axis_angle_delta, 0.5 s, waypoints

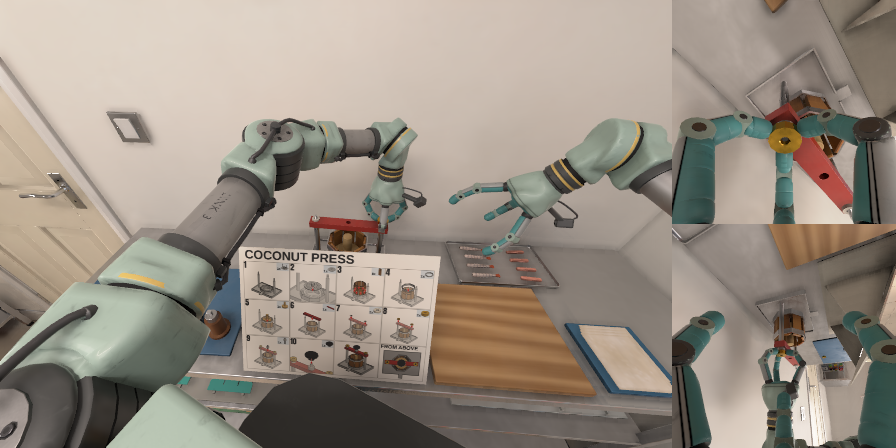R 630 -64 284, 0 56 -83, -86 42 28, 130, tips 0 -73 147, 63 36 147, -63 36 147. L 639 152 192, 0 0 -100, -97 -25 0, 27, tips 0 23 132, 18 -11 132, -18 -10 132. Base. Head 26 40. Camera 105 37 641, 68 33 -65, 44 -90 0

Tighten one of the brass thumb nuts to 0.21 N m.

right position: 0.0 0.0 0.0; gripper: 12.9; thumb: 0.0 0.0 -0.1; index: 0.0 0.0 0.0; middle: 0.1 0.0 0.0
left position: -0.1 -0.1 0.1; rotation: 0.00 0.00 1.00 56.8; gripper: 3.4; thumb: 0.0 0.4 0.0; index: 0.3 -0.2 0.0; middle: -0.3 -0.2 0.0
base: 0.0 0.0 0.0
